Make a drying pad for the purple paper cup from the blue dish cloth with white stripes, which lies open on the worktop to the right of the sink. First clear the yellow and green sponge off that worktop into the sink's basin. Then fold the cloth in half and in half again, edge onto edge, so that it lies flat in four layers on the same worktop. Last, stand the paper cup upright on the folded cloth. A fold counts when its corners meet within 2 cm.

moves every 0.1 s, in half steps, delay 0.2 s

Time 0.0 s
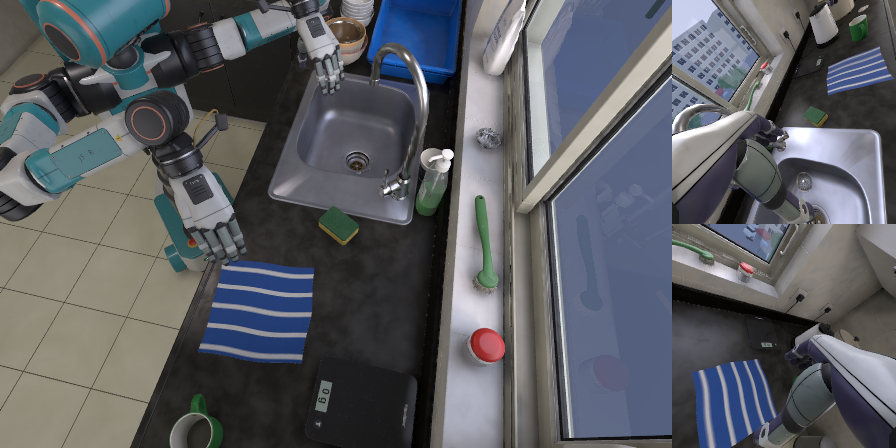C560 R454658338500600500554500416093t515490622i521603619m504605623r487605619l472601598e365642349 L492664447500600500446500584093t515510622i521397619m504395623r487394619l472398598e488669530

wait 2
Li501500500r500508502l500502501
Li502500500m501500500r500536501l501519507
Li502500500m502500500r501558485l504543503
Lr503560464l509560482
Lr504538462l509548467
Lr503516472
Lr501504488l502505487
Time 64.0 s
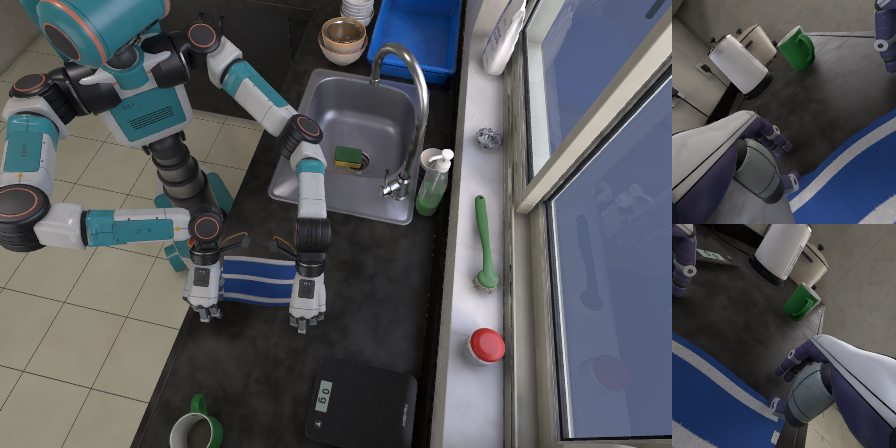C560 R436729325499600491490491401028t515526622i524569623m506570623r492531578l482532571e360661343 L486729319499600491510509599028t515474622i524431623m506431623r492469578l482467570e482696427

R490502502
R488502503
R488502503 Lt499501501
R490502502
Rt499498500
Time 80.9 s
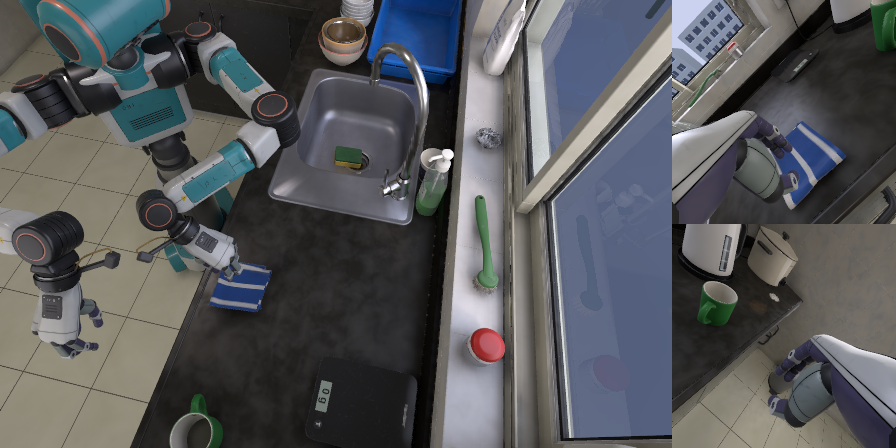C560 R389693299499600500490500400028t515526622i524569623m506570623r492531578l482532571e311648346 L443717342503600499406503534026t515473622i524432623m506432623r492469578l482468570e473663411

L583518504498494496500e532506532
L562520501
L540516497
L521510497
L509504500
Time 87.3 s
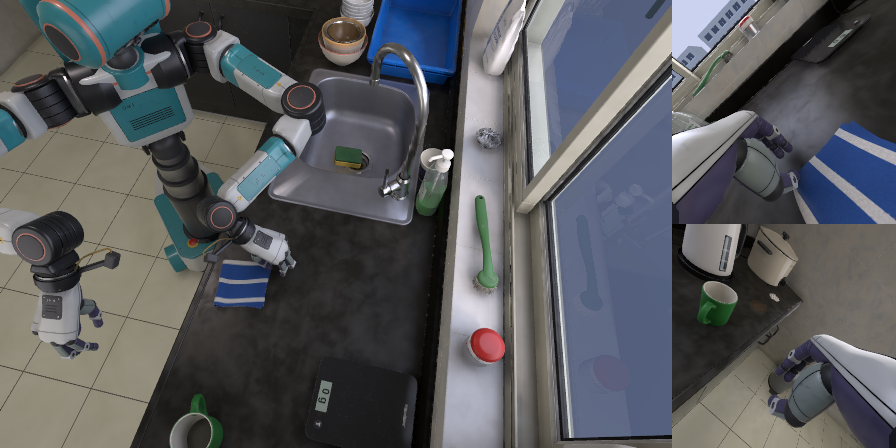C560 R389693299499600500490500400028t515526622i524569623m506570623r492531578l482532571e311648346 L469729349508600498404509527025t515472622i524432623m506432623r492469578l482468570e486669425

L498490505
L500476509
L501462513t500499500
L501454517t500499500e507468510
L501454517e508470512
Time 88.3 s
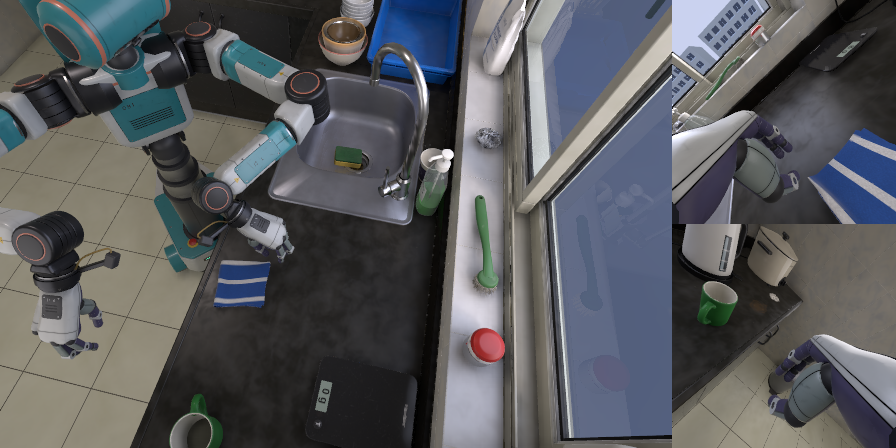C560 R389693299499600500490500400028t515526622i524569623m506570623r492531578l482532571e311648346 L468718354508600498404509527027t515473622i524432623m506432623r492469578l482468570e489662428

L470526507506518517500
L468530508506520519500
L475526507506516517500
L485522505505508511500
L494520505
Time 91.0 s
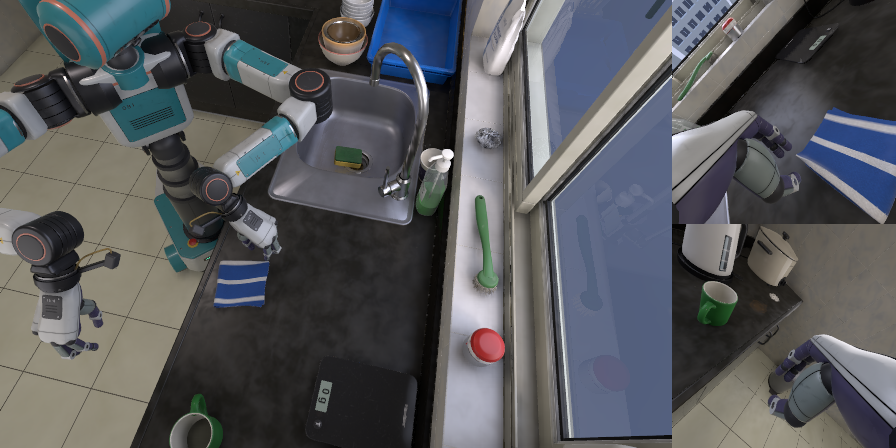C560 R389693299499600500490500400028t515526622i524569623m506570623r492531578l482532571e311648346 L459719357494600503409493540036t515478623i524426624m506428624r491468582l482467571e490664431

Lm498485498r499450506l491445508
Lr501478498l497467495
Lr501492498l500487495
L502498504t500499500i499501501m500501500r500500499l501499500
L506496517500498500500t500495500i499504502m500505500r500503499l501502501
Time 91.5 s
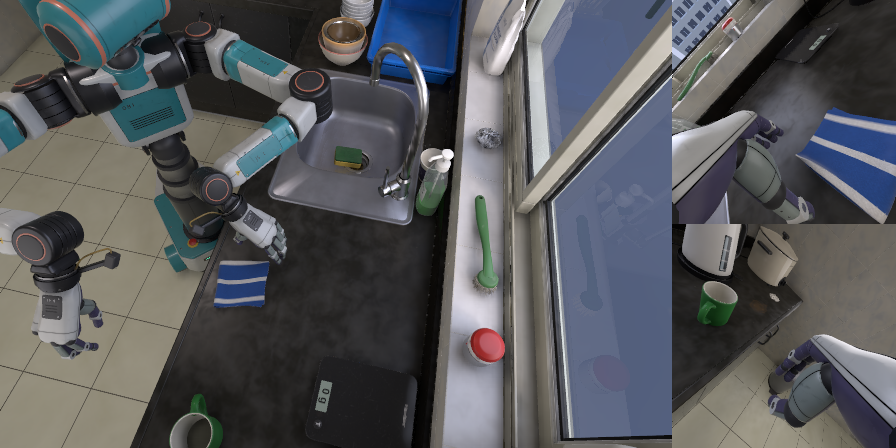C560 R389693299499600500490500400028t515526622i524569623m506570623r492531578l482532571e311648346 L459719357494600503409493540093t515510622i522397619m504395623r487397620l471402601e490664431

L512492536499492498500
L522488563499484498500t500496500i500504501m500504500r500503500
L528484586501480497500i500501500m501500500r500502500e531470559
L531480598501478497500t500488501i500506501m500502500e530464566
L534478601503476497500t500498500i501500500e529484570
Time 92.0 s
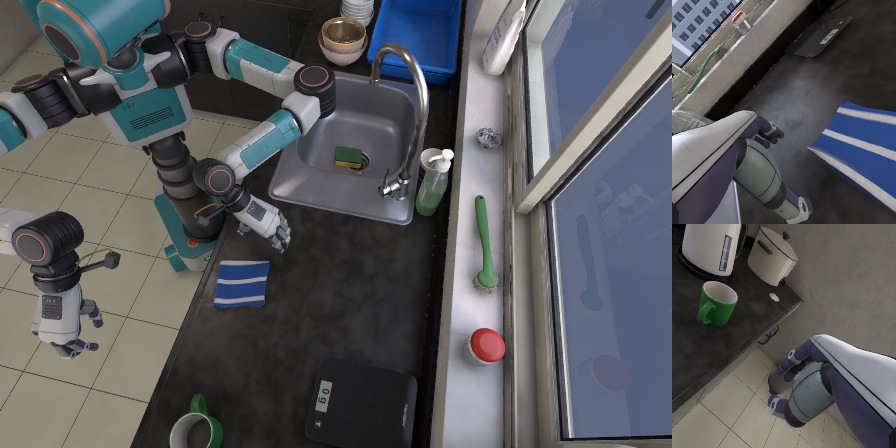C560 R389693299499600500490500400028t515526622i524569623m506570623r492531578l482532571e311648346 L463717367495600502406494532089t515505622i521402621m504400623r488400619l472403601e495661440

L538482599504476498500
L544484597502474499500i500498500
L552486591498474496500
L561488582495474494500
L567494571490474492500
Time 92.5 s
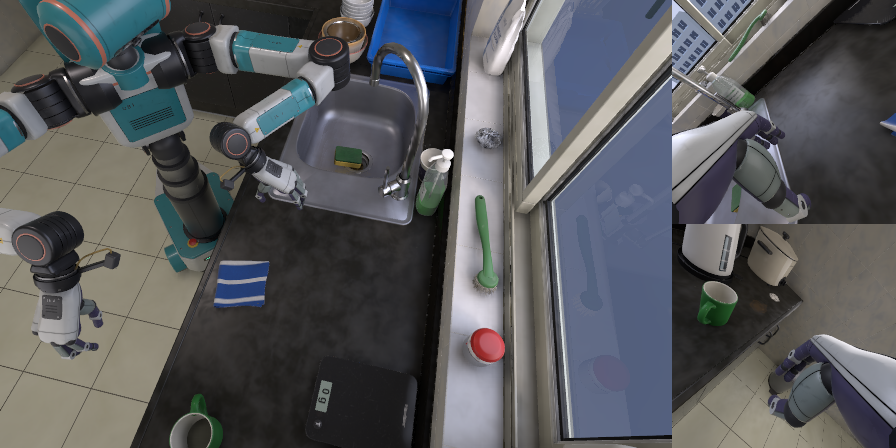C560 R389693299499600500490500400028t515526622i524569623m506570623r492531578l482532571e311648346 L472713392496600502401496512085t515502622i522402621m504401623r488401619l472403601e502659457

L569498561482474489500e509510597
L574500552477476488500e499508595
L578502546477476488500
L581504544476476487500
L585508543476476487500
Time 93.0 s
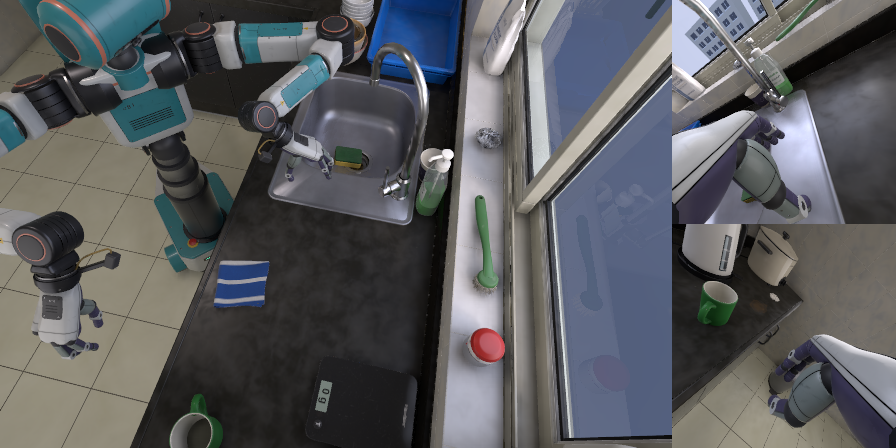C560 R389693299499600500490500400028t515526622i524569623m506570623r492531578l482532571e311648346 L491711410505599488401504488086t515502622i521403621m504401623r488401619l472403601e505662483

L587508547476476487500
L586508555476478487500
L586512560475486487500
L585512563472492486500e451520605
L583512568472496486500e441518603
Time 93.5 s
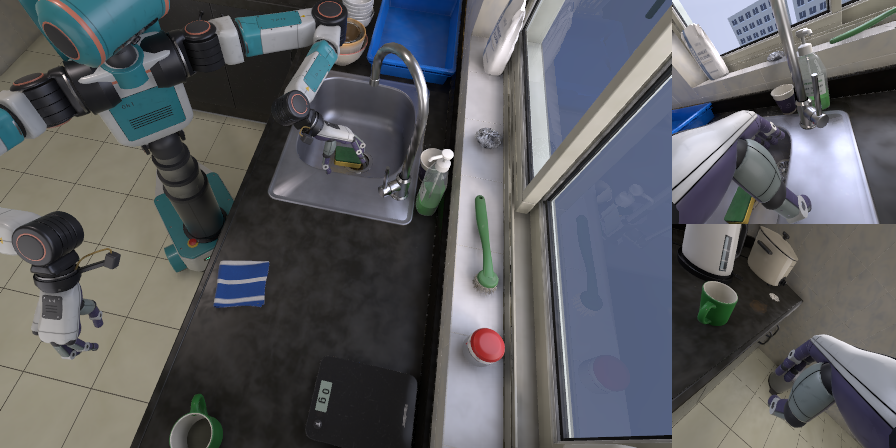C560 R389693299499600500490500400028t515526622i524569623m506570623r492531578l482532571e311648346 L515713422522593469407510465086t515502622i521403621m504401623r488401619l472403601e500667508

L580514571475498487500e441512592
L579514572475498487500e441508579
L579516572475498487500e446512566
L580516569475498487500
L579514568475498487500
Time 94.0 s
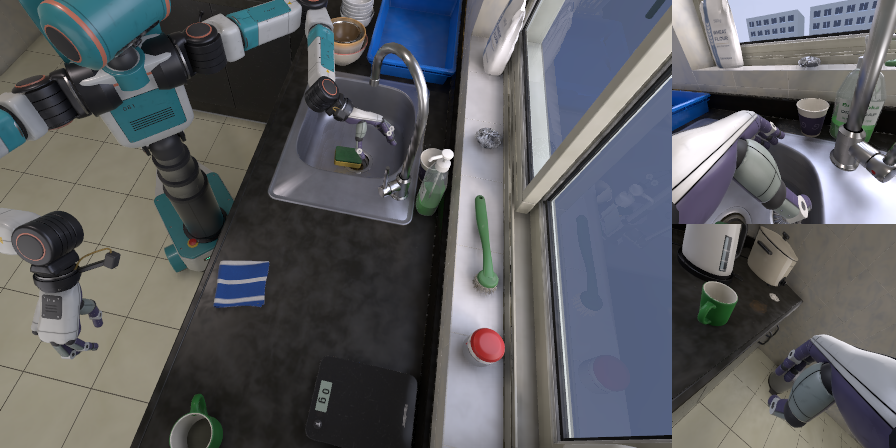C560 R389693299500600500490500400028t515526622i524569623m506570623r492531578l482532571e311649346 L539717440534579449410511458086t515502622i521403621m504401623r488401619l472403601e485671534

L573512555473494488500
L565504532471490489500
L551488490475482494500
L535474451481472497500
L521468425485468500500
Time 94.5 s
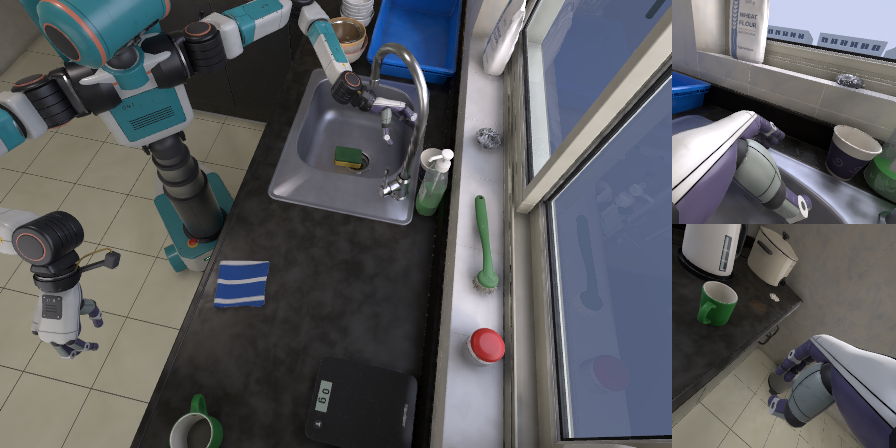C560 R389693299499600500490500400028t515526622i524569623m506570623r492531578l482532571e311648346 L560719455544560433413510451086t515502622i521403621m504401623r488401619l472403601e476674542

L511466418485470500500
L505472434487476501500
L502480455492484501500
L501488478
hold
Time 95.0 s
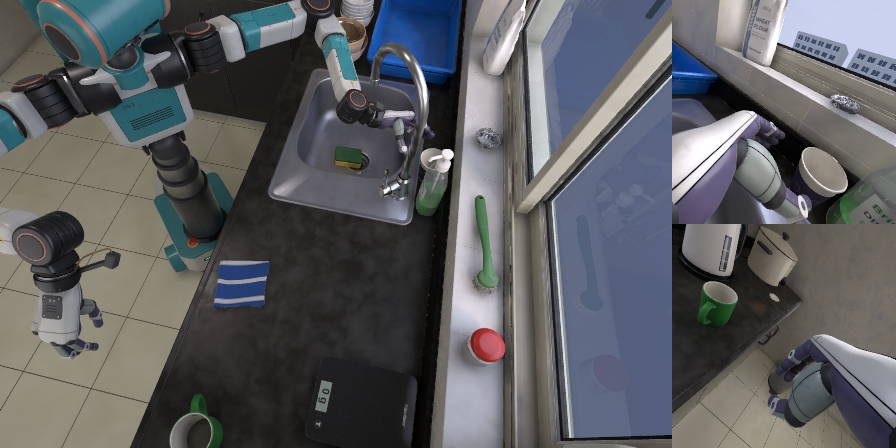C560 R389693299500600500490500400028t515526622i524569623m506570623r492531578l482532571e311648346 L566711437562549439429500429086t515502622i521403621m504401623r488401619l472403601e493671522

hold
hold
L503504492
L509508485499498498500
L516512477
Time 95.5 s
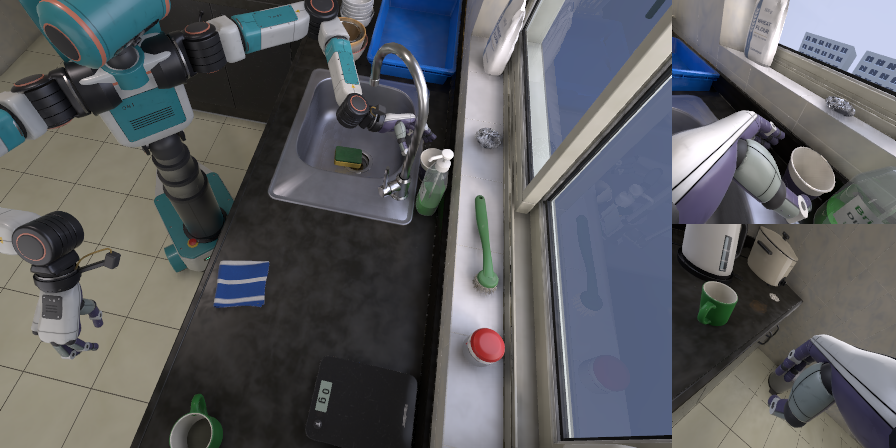C560 R389693299500600500490500400028t515526622i524569623m506570623r492531578l482532571e311648346 L567711435563549439431500428086t515502622i521403621m504401623r488401619l472403601e494671520

L521514473
Re499500498 L525518473e516506467
Re499500498 L527522472e514516467
L522520477e509516472
L515512484e506512480
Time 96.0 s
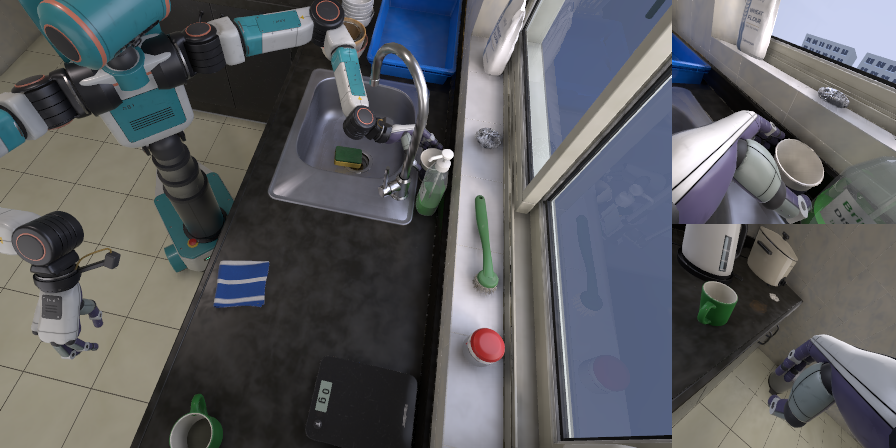C560 R389694299499600500490500400028t515526622i524569623m506570623r492531578l482532571e311648346 L573716428564548440431500428086t515502622i521403621m504401623r488401619l472403601e499672511

L507506492
L503502497
hold
hold
hold
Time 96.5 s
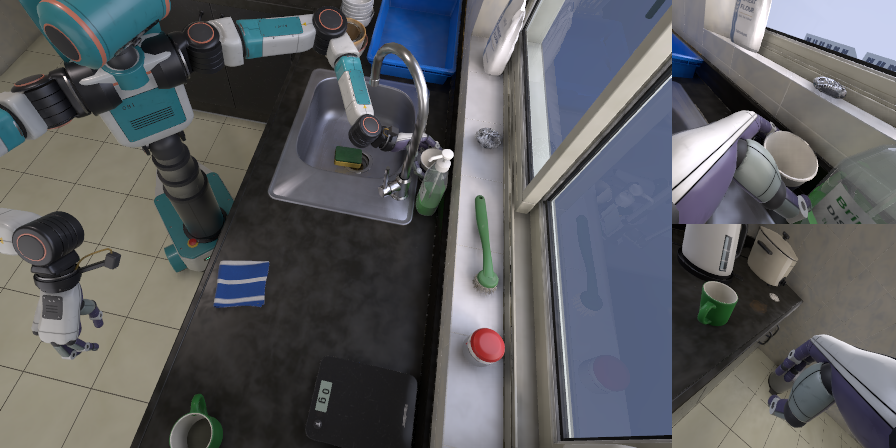C560 R389693299499600500490500400028t515526622i524569623m506570623r492531578l482532571e311648346 L575717425564548440431500427086t515502622i521403621m504401623r488401619l472403601e500673508

Lm500499500
Lt500497500i500504501m500503500r500504500l500503501
Lt500494500i500507502m500506500r500507500l500506502
Lt500491500i500509502m500510500r500510500l500508503
Lt500489500i500510501m500511500r500511500l500504502
Lt500490500i500511501m500511500r500511500l500502501
Lt500504500i500499500m500511500r500511500l500504501
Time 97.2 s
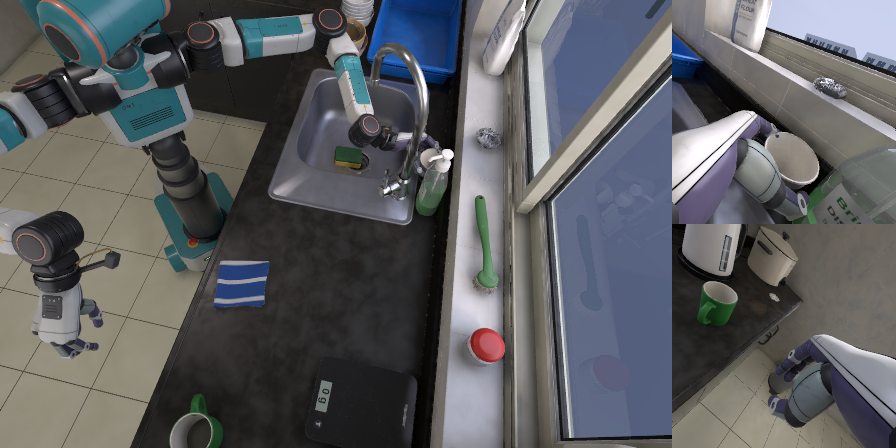C560 R389693299499600500490500400028t515526622i524569623m506570623r492531578l482532571e311648346 L575717425564548440431500427071t515496622i521410623m504409623r488410620l472410603e500673508

Lm500510500r500505500l501507502
Lt500497500i500503500m500498499l501507502
Lt500487500i500508501r500499500
Lm500496499
Lt500489499i500507500m500504500r500501500l500502501
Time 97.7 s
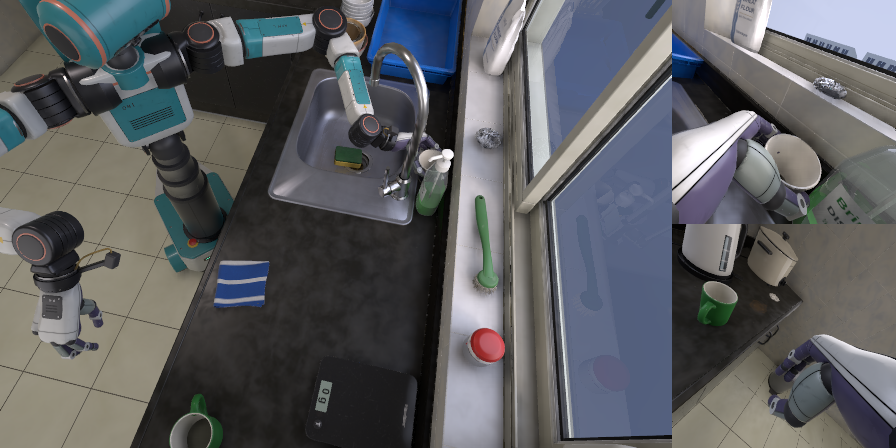C560 R389693299499600500490500400028t515526622i524569623m506570623r492531578l482532571e311648346 L575717425564548440431500427067t515498622i521412623m504419623r488421620l473416606e500673508

Lt501491499i500509500r500504500l500503501
Lr500503500
Lt500493499l500501500
Li500505500r500503500
hold
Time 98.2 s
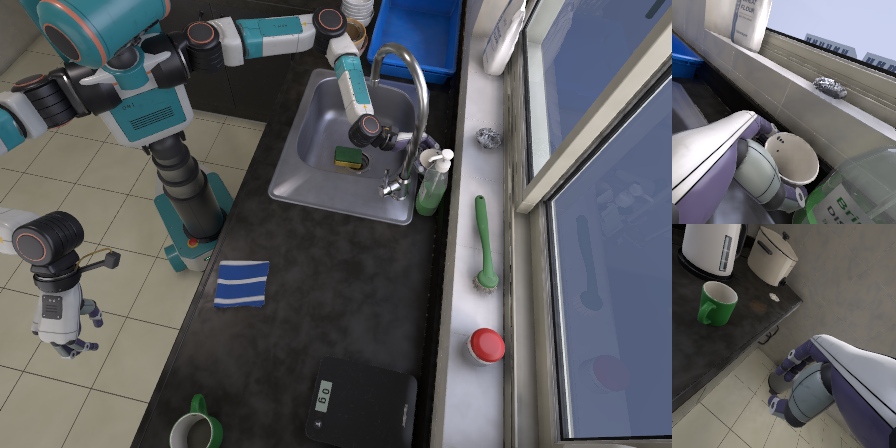C560 R389693299499600500490500400028t515526622i524569623m506570623r492531578l482532571e311648346 L575717425564548440431500427060t516492623i521416623m504417623r488421620l473421607e500673508

hold
hold
L494494507
L484486514
L473476523t498496499i500505500m500503499r500503499
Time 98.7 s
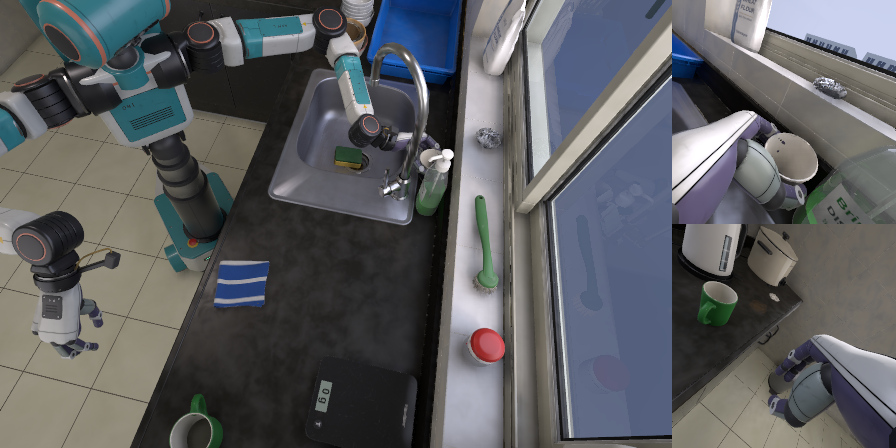C560 R389693299499600500490500400028t515526622i524569623m506570623r492531578l482532571e311648346 L575717425564548440431500427057t516490623i521417623m504418623r488422620l473421607e499673509

L460472529500502500500
L448472530501510502500
L437472526503520503500
L424472526505528502500
L410472525505532502500e448486578
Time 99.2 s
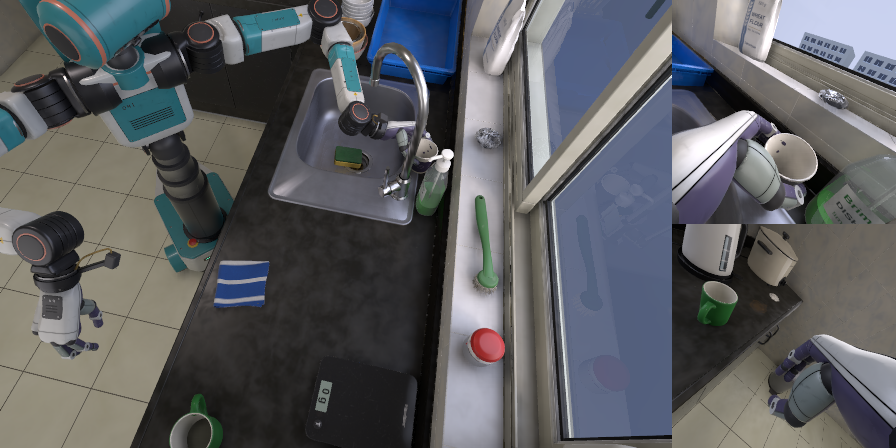C560 R389693299499600500490500400028t515526622i524569623m506570623r492531578l482532571e311648346 L566712431562549438429500430056t515489622i521418623m504419622r487422619l473421607e495670518

L403472519506534504500
L403470509506534504500
L407470489506534504500
L413470467503534503500
L424472444502532504500
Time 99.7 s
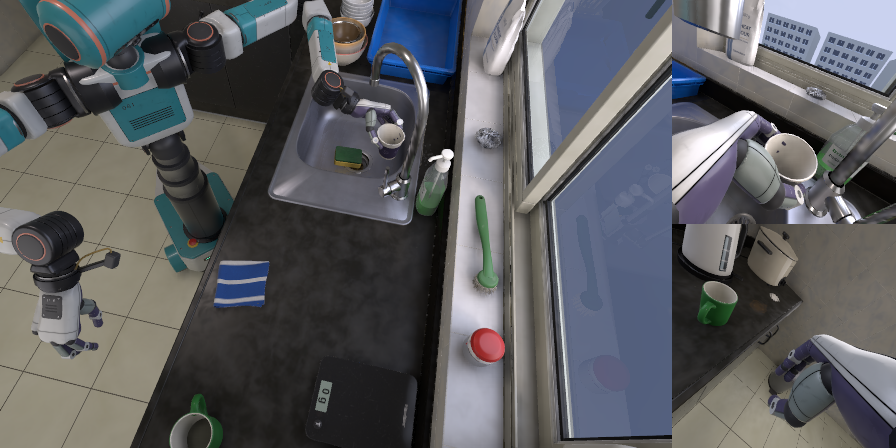C560 R389693299499600500490500400028t515526622i524569623m506570623r492531578l482532571e311648346 L541704436541554426412501453056t515489622i521418623m504419622r487422619l473421607e481666537

L437474428497532503500
L447476416497528503500
L453476411497526503500
L455478410497524503500
L455478410497524503500
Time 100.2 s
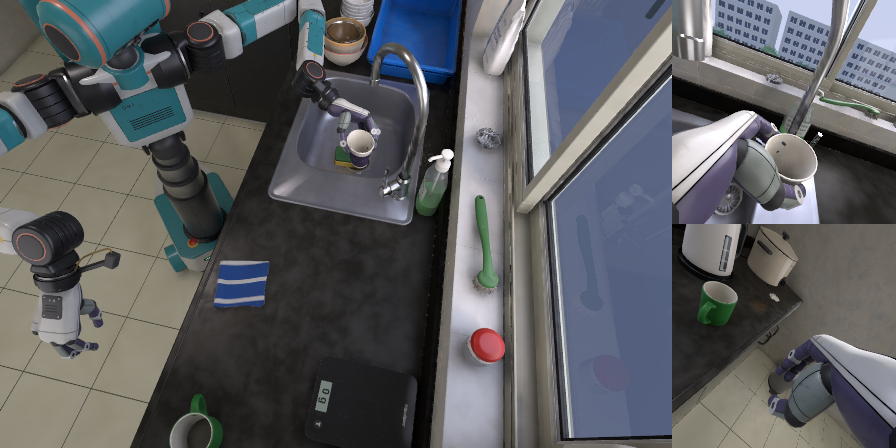C560 R389693299499600500490500400028t515526622i524569623m506570623r492531578l482532571e311648346 L521697420516555418402499480056t515489622i521418623m504419622r487422619l473421607e483665535

L455476410497524503500
L457476410497522503500
L454476409496522502500
L454476409496524502500
L452480412497524503500
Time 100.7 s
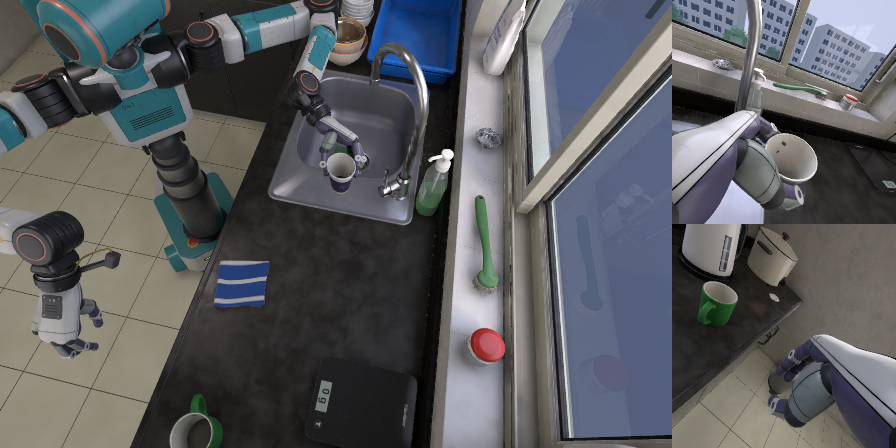C560 R389693299500600500490500400028t515526622i524569623m506570623r492531578l482532571e311648346 L508691395495553416400495503056t515489622i521418623m504419622r487422619l473421607e496668517

L448486414497524503500e524500421
L443494416496526502500
L438500420496526500500
L431512426496522500500
L426522433497520499500
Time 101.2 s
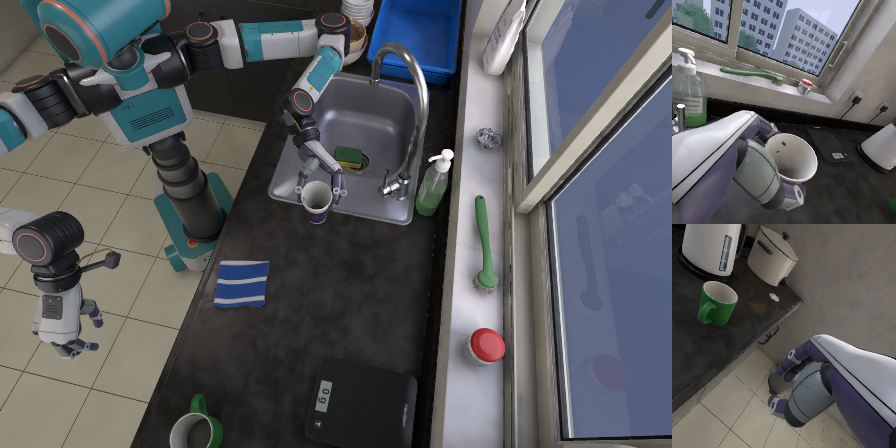C560 R389693299499600500490500400028t515526622i524569623m506570623r492531578l482532571e311648346 L493686370474551418404493526056t515489622i521418623m504419622r487422619l473421607e504670494

L423530440497520497500e500518428
L421534446497520497500t498496499i499503500m501502500e498518433
L420538448497522497500e494524433
L420540448497522497500e490530434
L424540453495522498500e486532440
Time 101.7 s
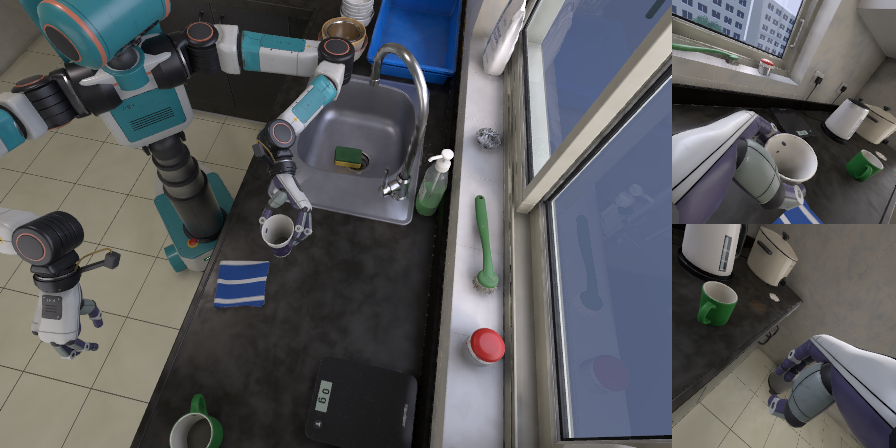C560 R389693299499600500490500400028t515526622i524569623m506570623r492531578l482532571e311648346 L470694350457549424412496548056t515489622i521418623m504419622r487422619l473421607e504676470

L434540460495520498500e485532447
L453544473497512499500e488530464
L474546486
L489534494
L497522499
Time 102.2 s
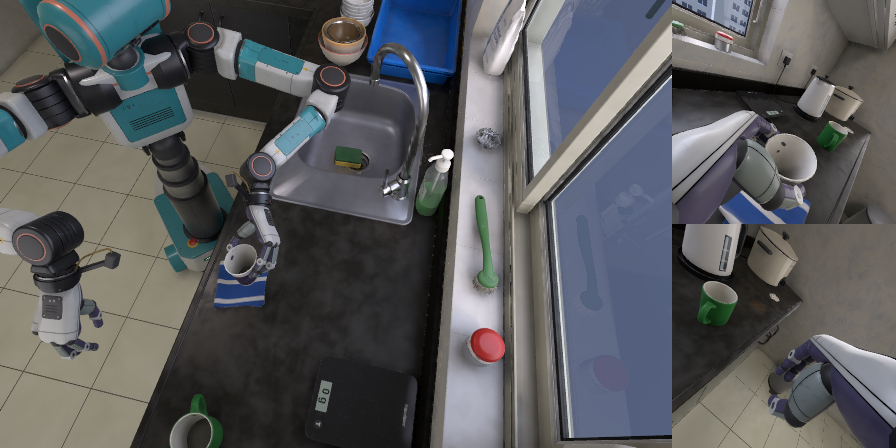C560 R389693299499600500490500400028t515526622i524569623m506570623r492531578l482532571e311648346 L453705340446548431421499561056t514489622i520418623m504419622r487422619l473421607e501683458

L498512501
R500498500
hold
hold
L501498502501500497500
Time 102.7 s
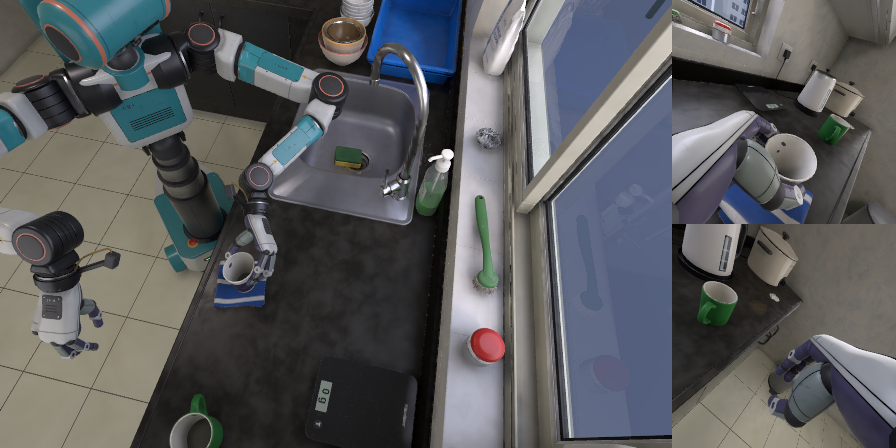C560 R389693299499600500490500400028t515526622i524569623m506570623r492531578l482532571e311648346 L451711339446547431421499561056t514489622i520418623m504419622r487422619l473421607e500687457

L502500504505500498500
L502504505509500496500
L501504508511500495500
L501506508511500495500
L501506506511500495500
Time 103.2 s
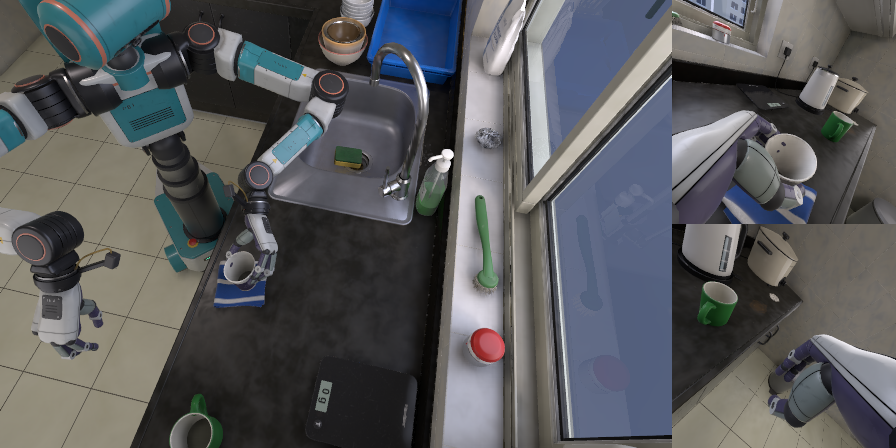C560 R389693299499600500490500400028t515526622i524569623m506570623r492531578l482532571e311648346 L452712340447553433421498561055t514489622i520418623m504419622r487422619l473421607e501685456

L500508504507500497500
L501508502
R499500503 L501508502t500496499i501503500m499502500
L500508500
L500508500
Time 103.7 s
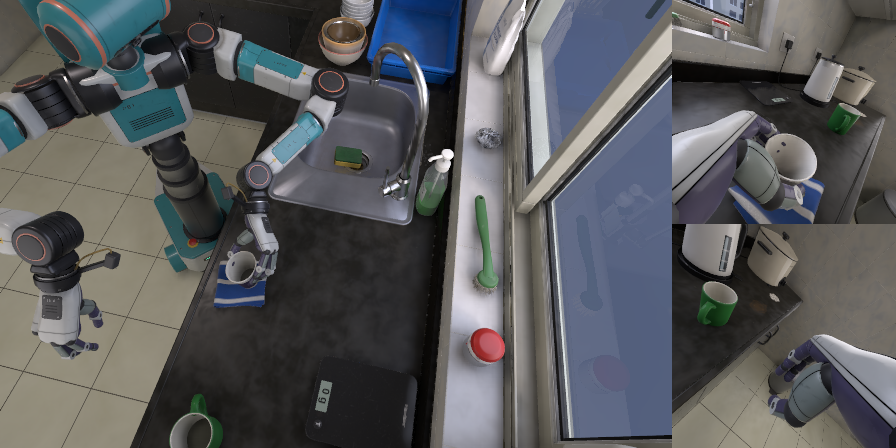C560 R389693299499600500490500400028t515526622i524569623m506570623r492531578l482532571e311648346 L452714341449558436421497561055t514489622i520418623m504419622r487422619l473421607e501683456

L498508501
L501506502
hold
L500498500
R500498500
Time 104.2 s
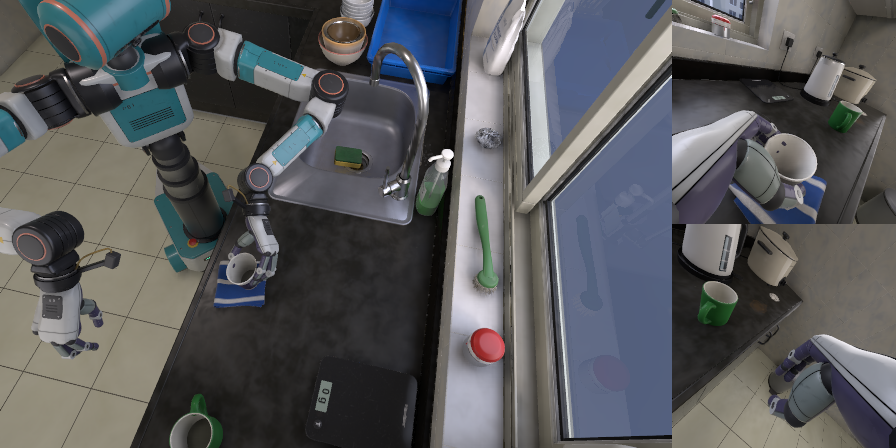C560 R389693299499600500490500400028t515526622i524569623m506570623r492531578l482532571e311648346 L452716341449558436421497561055t515489622i521418623m503419623r487422619l473421607e501685456

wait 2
L500500500
L500502500
hold
L499502503
Le500494500
hold
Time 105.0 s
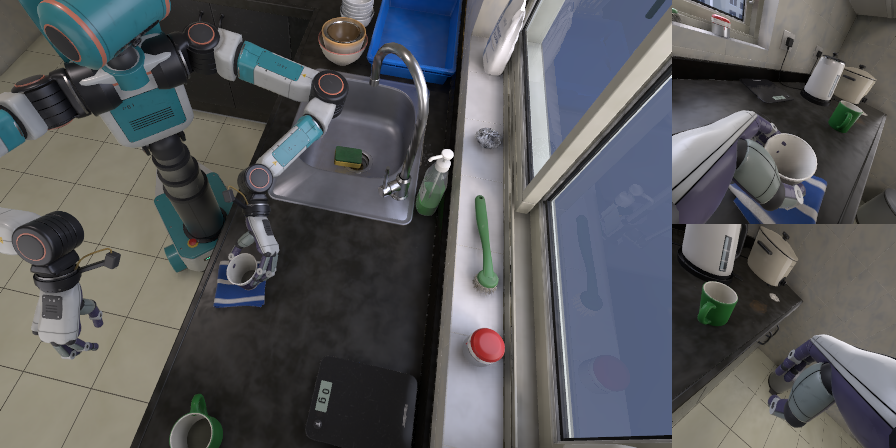C560 R389693299499600500490500400028t515526622i524569623m506570623r492531578l482532571e311648346 L452717341449558436421497561055t515489622i521418623m503419623r487422619l473421607e500685456

L500500500
hold
L500500500t499497499r501502500
Lt500499500i500501500m500501500r500501500
Lt500501500i500499500m500499500r500499500
Ll500499500
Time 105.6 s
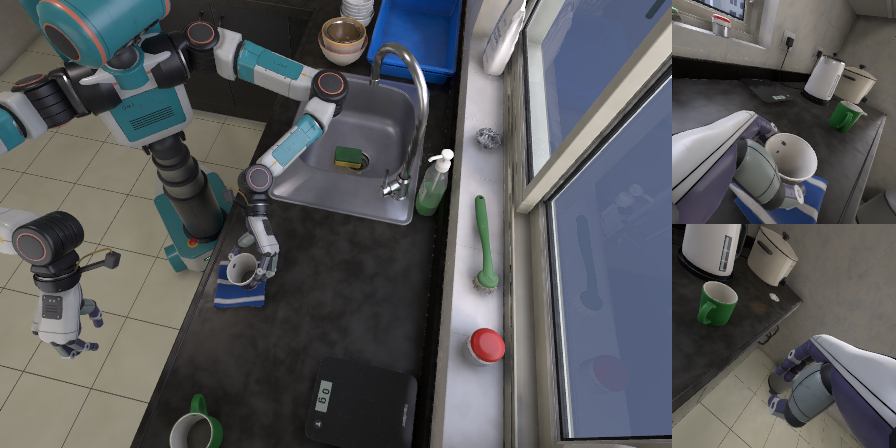C560 R389693299499600500490500400028t515526622i524569623m506570623r492531578l482532571e311648346 L452717341449557436421497561055t515489622i521418623m503419623r488422619l473421607e500684456

Lt500501500i500499500m500498500r500499500l500498500
Lt500501500i500499500r500498500
Lt500503500i500497500m500497500r500497500l500497499
Lt500507499i500493500m500493500r500491500l500492498
Lt500509499i500490499m500490500r500487500l500491497
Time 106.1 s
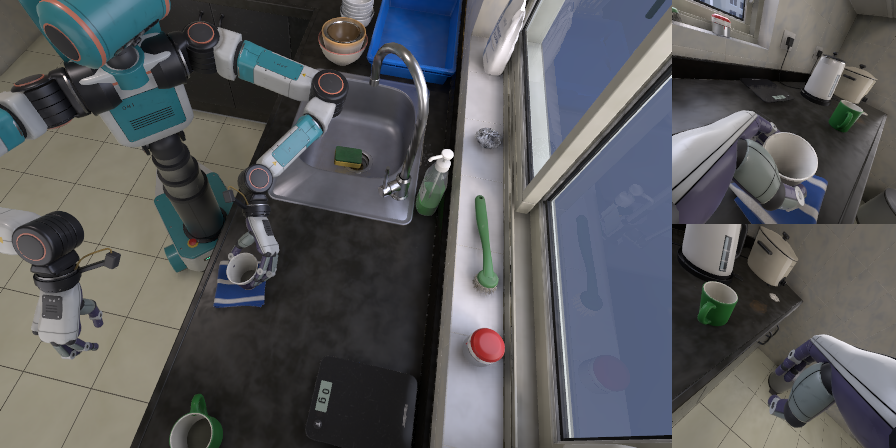C560 R389693299499600500490500400028t515526622i524569623m506570623r492531578l482532571e311648346 L452717341449558436421497561061t515491622i522415623m503416623r488420619l473419606e500684456

Lt500509499i500490498m500489500r500486500l500489496
Lt500509500i500491498m501489500r500488500l500490496
Lt500509500i500492498m501490500r500492501l499490495
Lt500506500
Lr500496500
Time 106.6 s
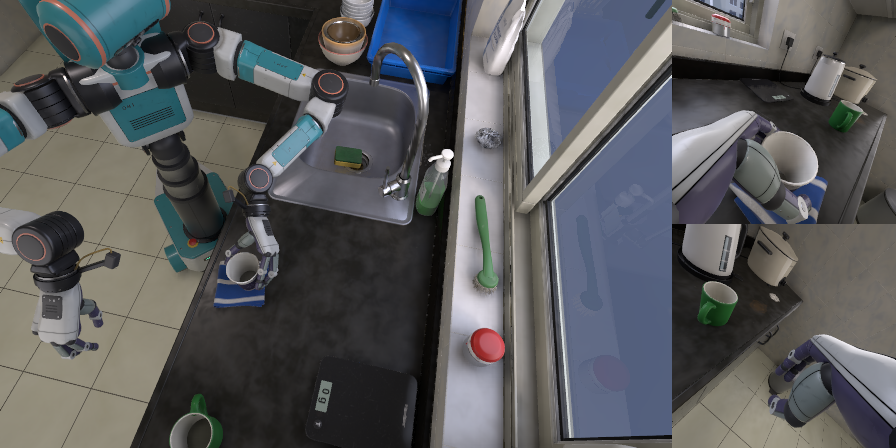C560 R389693299499600500490500400028t515526622i524569623m506570623r492531578l482532571e311648346 L452717341449558436421497561087t515504622i522402621m504402623r487402619l472405602e500684456

Lr500496499
hold
hold
hold
hold
hold
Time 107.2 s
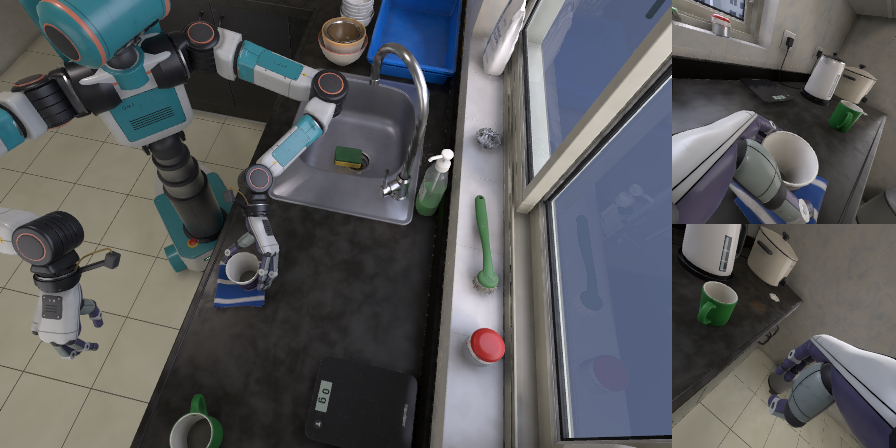C560 R389693299499600500490500400028t515526622i524569623m506570623r492531578l482532571e311648346 L452717341449558436421497561093t515508622i522398620m504397623r487396619l471400599e500684456

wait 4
L501498502
L505494506
L511486515
L519476527
L526468534
L530462537
L527456536
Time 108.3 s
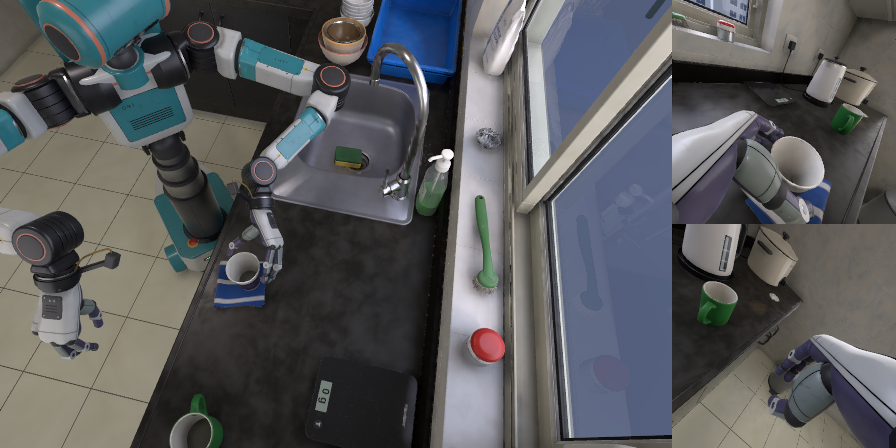C560 R389693299499600500490500400028t515526622i524569623m506570623r492531578l482532571e311648346 L457712346449558436421497561093t515508622i522398620m504397623r487396619l471400599e503681463

L524444533e510460542
L525432531e506456539
L521428528e505458535
L518432525e502462530
L512448517
